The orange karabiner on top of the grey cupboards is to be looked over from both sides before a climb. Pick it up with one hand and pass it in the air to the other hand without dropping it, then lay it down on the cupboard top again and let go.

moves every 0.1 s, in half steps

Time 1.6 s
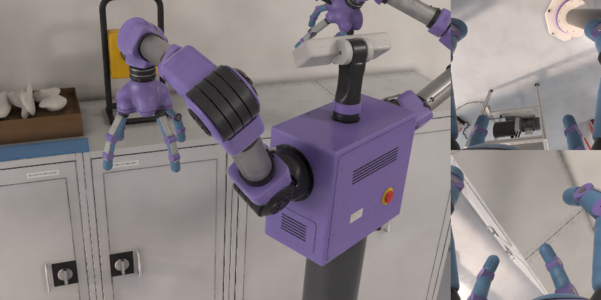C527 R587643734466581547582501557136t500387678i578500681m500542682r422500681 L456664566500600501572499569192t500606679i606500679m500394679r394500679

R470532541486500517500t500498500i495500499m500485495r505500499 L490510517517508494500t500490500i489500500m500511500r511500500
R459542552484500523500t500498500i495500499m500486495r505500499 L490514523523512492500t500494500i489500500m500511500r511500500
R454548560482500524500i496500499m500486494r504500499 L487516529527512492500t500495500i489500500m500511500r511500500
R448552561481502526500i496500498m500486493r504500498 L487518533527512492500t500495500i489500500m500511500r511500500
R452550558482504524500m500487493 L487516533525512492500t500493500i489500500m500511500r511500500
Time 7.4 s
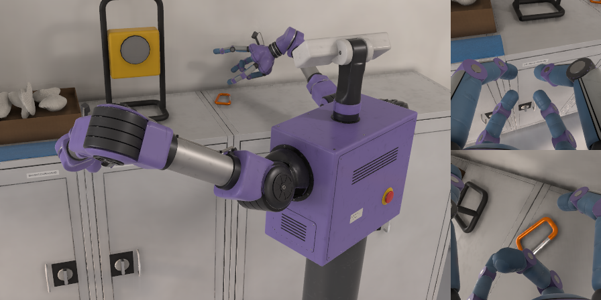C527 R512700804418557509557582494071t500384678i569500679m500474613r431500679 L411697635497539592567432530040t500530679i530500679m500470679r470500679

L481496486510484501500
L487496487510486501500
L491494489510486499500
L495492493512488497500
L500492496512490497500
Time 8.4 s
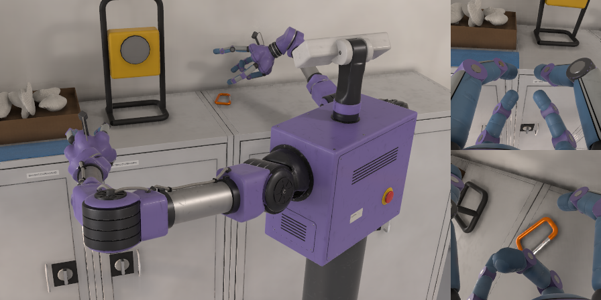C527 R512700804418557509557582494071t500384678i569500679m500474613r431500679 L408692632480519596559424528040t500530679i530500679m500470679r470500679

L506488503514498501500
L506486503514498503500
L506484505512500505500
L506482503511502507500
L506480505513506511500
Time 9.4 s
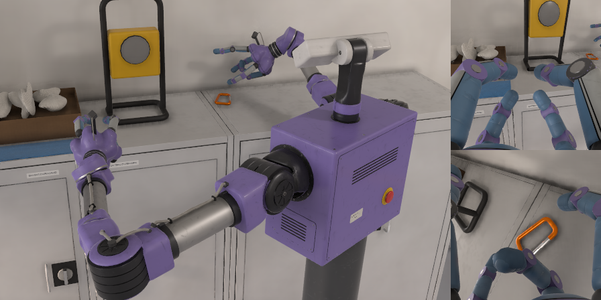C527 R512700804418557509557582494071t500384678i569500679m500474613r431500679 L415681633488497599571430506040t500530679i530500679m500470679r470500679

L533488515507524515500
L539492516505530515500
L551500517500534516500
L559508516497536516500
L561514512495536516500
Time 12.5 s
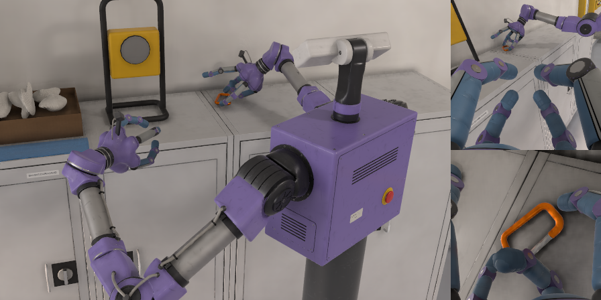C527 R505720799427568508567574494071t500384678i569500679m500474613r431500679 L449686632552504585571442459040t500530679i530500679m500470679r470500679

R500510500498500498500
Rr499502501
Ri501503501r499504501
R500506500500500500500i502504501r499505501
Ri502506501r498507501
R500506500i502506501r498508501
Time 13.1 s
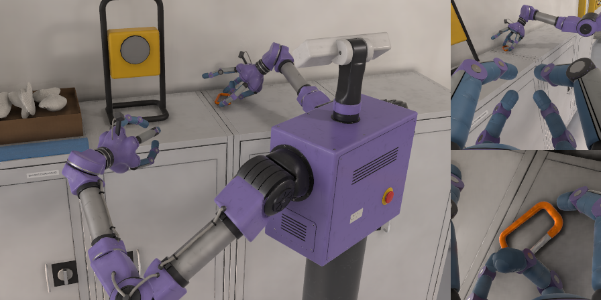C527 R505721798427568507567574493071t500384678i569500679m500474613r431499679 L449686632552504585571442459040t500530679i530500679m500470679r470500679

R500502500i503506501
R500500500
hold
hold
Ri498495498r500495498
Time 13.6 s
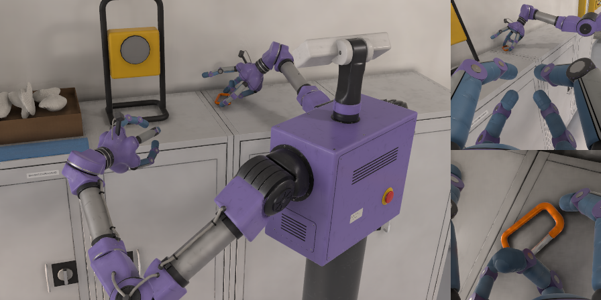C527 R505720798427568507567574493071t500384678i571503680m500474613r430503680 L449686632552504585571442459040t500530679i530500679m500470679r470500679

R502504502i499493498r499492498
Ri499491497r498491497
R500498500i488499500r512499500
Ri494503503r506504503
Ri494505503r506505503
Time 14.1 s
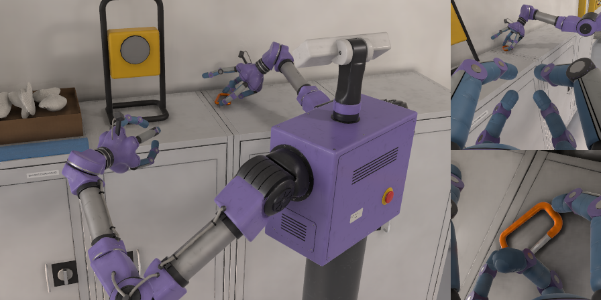C527 R505720799427568507568573493071t500384678i563498680m500474613r436498680 L449686632552504585571442459040t500530679i530500679m500470679r470500679

Ri494504502r507503502
Ri494505502r509501501
Ri494505502r509501500
Ri492505501r511501500
Ri491504500
Rr511500499
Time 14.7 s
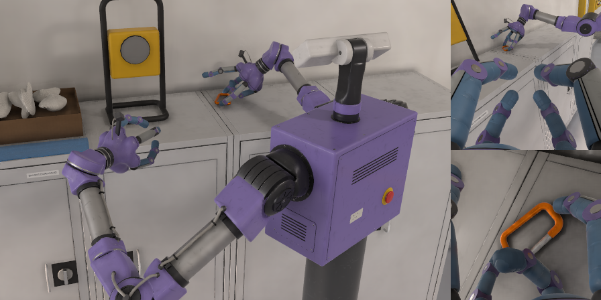C527 R505720799427568508568573494071t500384678i562501683m500474613r439500682 L449686632552504585571442459040t500530679i530500679m500470679r470500679

hold
hold
R500494500 L500504520502502500500
R498482498 L500506540504504498500
R495474489500494502500 L503506558504504498500
R494470475500488504500 L506504565502504498500
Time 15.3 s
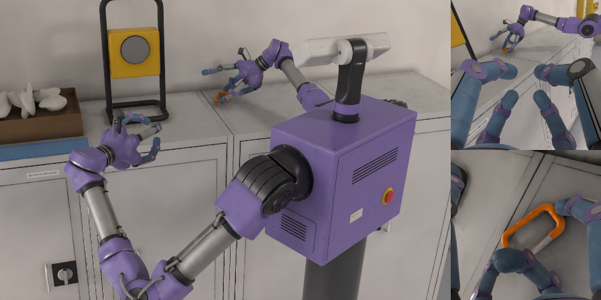C527 R504716797426567505567574496071t500384678i563505683m500474613r439501682 L450687641554501584569443456040t500530679i530500679m500470679r470500679

R491474463499484506500 L507504575500506500500
R486480455499480510500 L506504585496508500500
R481482444499476512500 L508504589494508499500
R480480436497472512500 L511502593492508499500
R479476430497470512500 L511502593492506501500
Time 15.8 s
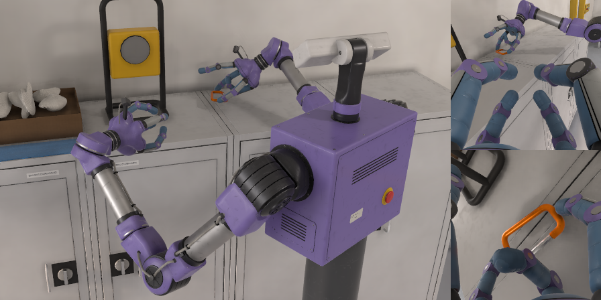C527 R499710782421561489560580509071t500384678i563505683m500474613r439501682 L453688665561503579565440453040t500530679i530500679m500470679r470500679

R479476430497468514500 L513500594490506501500
R479478430495468514500 L513500594488508501500
R479478430495470514500 L515500594486508503500
R477476429495470514500 L515500592485506505500
R477476429493468511500 L517500592485506505500
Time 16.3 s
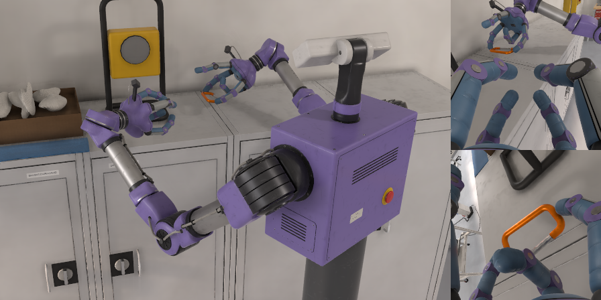C527 R493703762421550466546586521071t500384678i563505683m500474613r439501682 L458689690567512574562436454040t500530679i530500679m500470679r470500679

R477476429491468511500 L519500592483506506500
R477478429491468511500 L522500590481506506500
R478478434493470511500 L522498582481506508500
R478480438493472509500 L519498574483504508500
R481482444493476507500 L516498564485502509500
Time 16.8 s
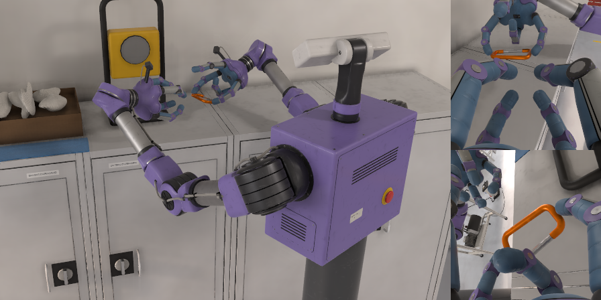C527 R487697744429540443531591526071t500384678i563505683m500474613r439501682 L464689712570527566563434460040t500530679i530500679m500470679r470500679

R484484452493480505500 L515500554487502509500
R487488465494484503500 L512500541489502507500
R490490473496486504500 L509500531491500505500
R494494481 L506500519496500504500
L503498508
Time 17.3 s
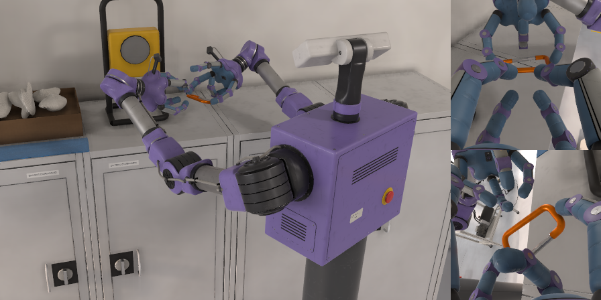C527 R485695736435536434525593526071t500384678i563505683m500474613r439501682 L468689720571535561565434463040t500530679i530500679m500470679r470500679

R500500498498498500500
hold
hold
L502502500
L509512509499498494500
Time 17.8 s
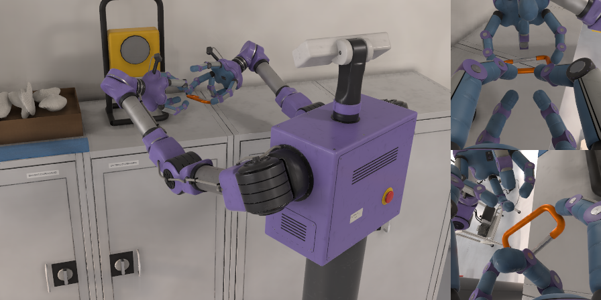C527 R485695736435536433525593525071t500384678i563505683m500474613r439501682 L468689721570535562565434464040t500530679i530500679m500470679r470500679

L520520520499498488500
L528524527499500488500
L530522527499500490500
L526516523
L522512518500498496500
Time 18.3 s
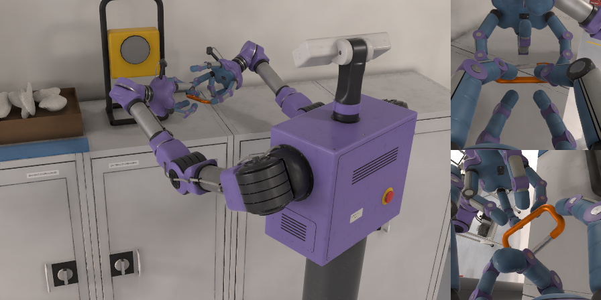C527 R485695736435536433525593526071t500384678i563505683m500474613r439501682 L475695727573530562560428465040t500530679i530500679m500470679r470500679

L517508516
L513506511500500500500
hold
L502500502
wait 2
Lt500495500i495500500m500505500r505500500
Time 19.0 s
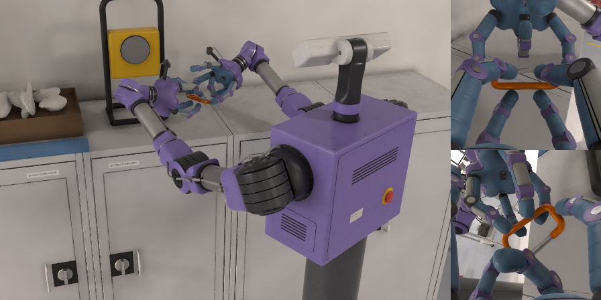C527 R485695736435536433525593525071t500384678i563505683m500474613r439501682 L477696729573529562559428465040t500530679i530500679m500470679r470500679

hold
Lt500495500i495500500m500505500r505500500
Lt500495500i495500500m500505500r505500500
Lt500495500i495500500m500505500r505500500
Lt500495500i494500500m500506500r506500500
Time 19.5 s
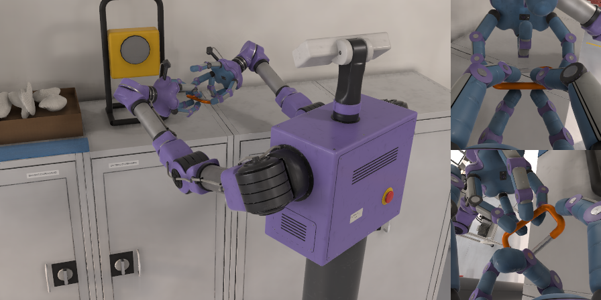C527 R485695736435536433525593525071t500384678i563505683m500474613r439501682 L477696729573529562559428465024t500521679i523500679m500477679r477500679

Lt500495500i494500500m500506500r506500500
Lt500500499i494500500m500501500r501500500
Lt500495497i492500496m501509495r509501495
Lt500485491i479499486m501523486r523501486
Lt500476486i469499477m501534477r534501477
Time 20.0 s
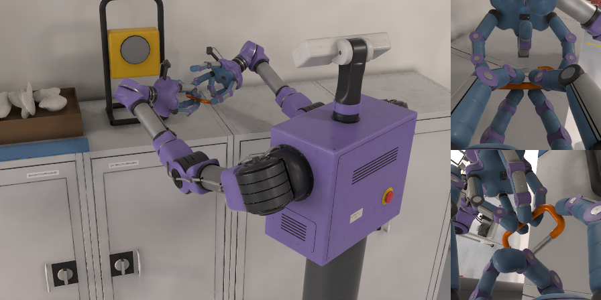C527 R485695736435536433525593525071t500384678i563505683m500474613r440501682 L477696729573529562559427465016t500518678i516502678m498483678r483498678

Lt500475484i468496476m503533476r534503476
Lt500477485i473493481m506531478r531507477
R500502500r502501500 Li474492481
Ri491501499r503502500 Li474491481r531509477
Rr504502500 Li474490481m506530478r531510477
Rr505503500
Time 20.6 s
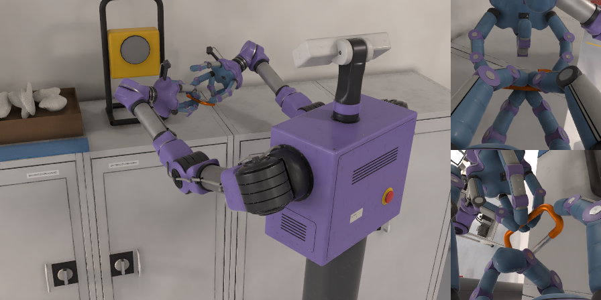C527 R485694736435536433525593525071t500384678i562504683m500474613r446500682 L477696729573530562559427465010t500515677i512505675m497485677r485495677

Ri514500500r487500500 Li474489481m507530478r531512477
Ri516500500r484500501
Ri516500500r484499501 Lt499479485i474487481r531513477
Ri509499498r487499499
Ri503498498r492500498 Lt499478485i475486481m508530478r531515477
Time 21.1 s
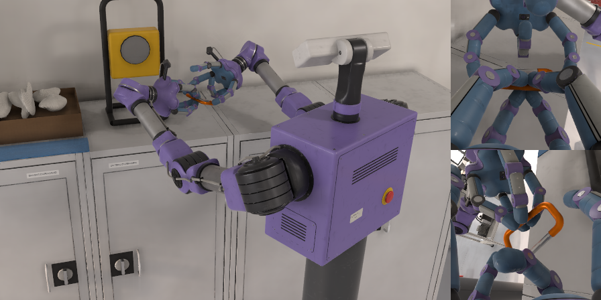C527 R485695736435536433525593525071t500384678i578504683m500474613r429500683 L477696729573530562559428465010t500515677i512505675m497485677r485495677

Ri502497497r494500497
Ri500497498 Lt499479486i475485482r531516477
Ri499498498r498500498
Ri498499498 Lt499479486i475484482m509530478r531517477
Ri499500499 Lt499479486i475483482r531518477
Lt499479486i475482482r531519476
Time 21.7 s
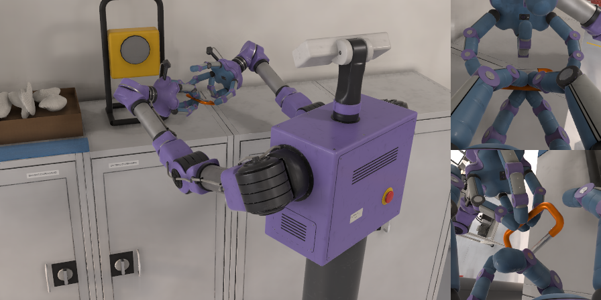C527 R485695736435536433525593525071t500384678i577500679m500474613r423500679 L477696729573529562559428465010t500515677i512504675m497485677r485496677

Lt499479486
Lt499478485i475481481m510530478r531520476
R502500502 Lt498478485
R513498513 Lt498478485i475480481r531521475
R527498531500502500500 Lt498478485
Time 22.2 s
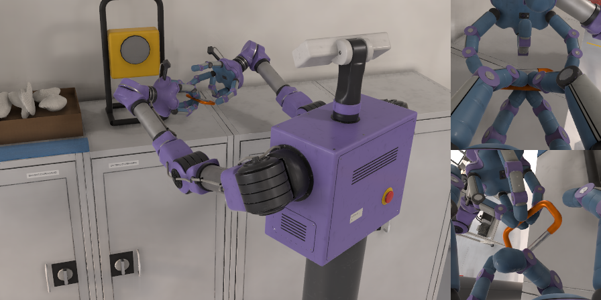C527 R487694738435536433525593525071t500384678i577500679m500474613r423500679 L477696729573529562559428465010t500515677i513504676m497485677r485496677

R541496550502506498500 L508506503500502502500t498478485i475479481m511531477
R546496563505512494500 L513512507500504504500t498478485
R538494568507520491500 L521518514499504506500t498478485
R528492569509530489500 L527522517499506508500t498478485m512531477
R522492566509534487500 L534530519497508512500t498478485
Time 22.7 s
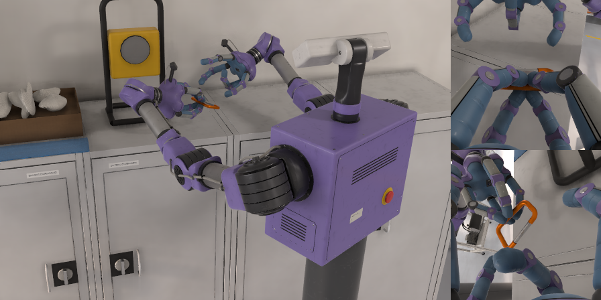C527 R496693755427544447536590525071t500384678i577500679m500474613r423500679 L482700732574534559562431463010t500515677i513504676m497485677r485496677

R520494562509534487500 L536534521497508514500t498478485
R517494556509530489500 L532538519497506512500t498478485m513531477
R514494547507526491500 L527538515497504510500t498478485
R511496537507520493500 L517538510495504510500t498478485
R508498527505516494500 L511536507495502508500t498478485
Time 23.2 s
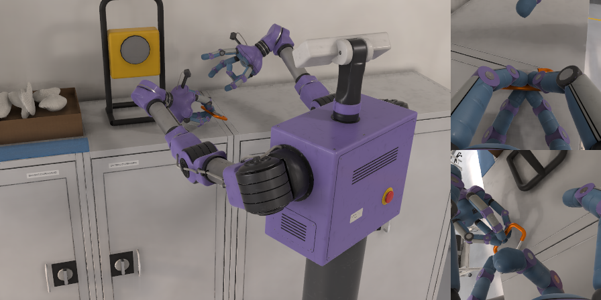C527 R500692769422554468550584520071t500384678i577500679m500474613r423500679 L489711735573543554566436462010t500515677i513504676m497485677r485496677

R505500515 L508532505495502506500t497478485m514531477
L504526502497500506500t497478485
R500500500502500500500 L500518502497500506500t497478485
L500516500t497478485r531521476
Lt497478485m515531476
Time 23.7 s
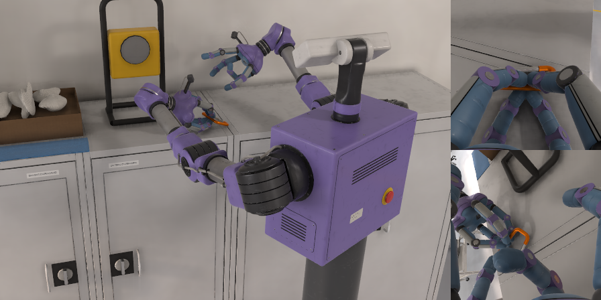C527 R501692770422554470551584520071t500384678i577500679m500474613r423500679 L490717736571546552568437463011t500515676i512503675m496484677r484496677

Lt497478485r532521475
Lt497478485m516532476
Lt497478485i476480482
Lt498483489i480488486m509527481r527514481
L500500500t499494497i493496496m504509495r509504495
L498496500t500501500i501500500m500499500r499500500
L496492498t500503500i503500500m501497500r497501500
L492488495t500505499i505499500m501496499r496501499
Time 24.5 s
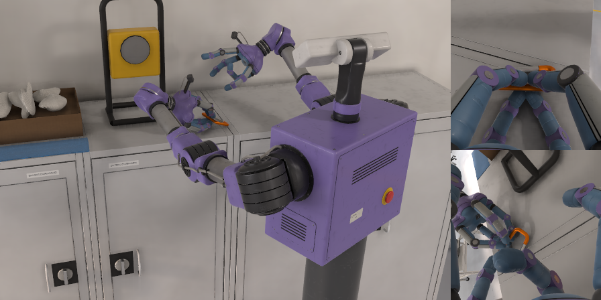C527 R501692770422554470551584520071t500384678i577500679m500474613r423500679 L490716736571547552568437463015t500517677i514504675m495482678r482494678

L489488491t500517500i521497502m504482500r482504500
L483490488t500522500i527497502m505475500r475505500
L474490479502500498500t500519502i520498503m505476501r482504502
L464482473505500494500t500508502m502491501r492502501
L453468463505500492500m500500501r499501501
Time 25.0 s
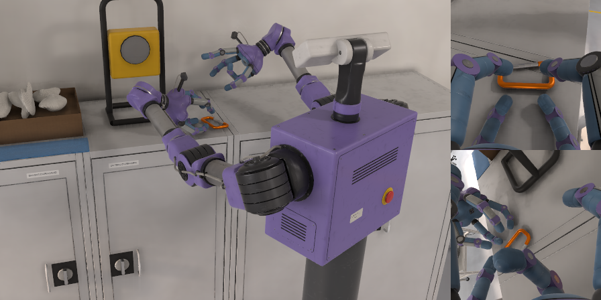C527 R501692770422554470551584520071t500384678i577500679m500474613r423500679 L484712731572545553568437462065t500541678i539501678m501456678r459500678

L448456459505500492500m499504501
L451450461505500494500r501500500
L459454468505502494500r501500500
L468460475m500501500
L476472482502500496500
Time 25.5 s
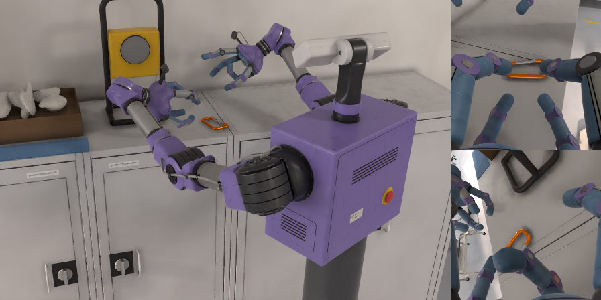C527 R501692770422554470551584520071t500384678i577500679m500474613r423500679 L472700722574539555564435459061t500540679i539500679m500460679r460500679

L487486491
L496496498
hold
hold
hold
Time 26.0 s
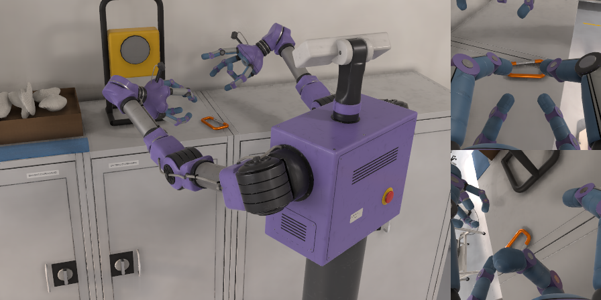C527 R501692770422554470551584520071t500384678i577500679m500474613r423500679 L470698721574538555564435459060t500540679i539500679m500460679r460500679

hold
hold
hold
hold
hold
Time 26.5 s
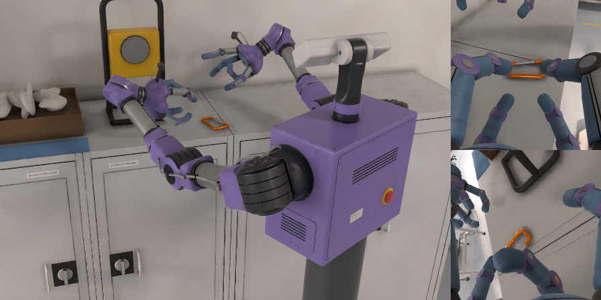C527 R501692770422554470551584520071t500384678i577500679m500474613r423500679 L470698721574538555564435459060t500540679i539500679m500460679r460500679

done
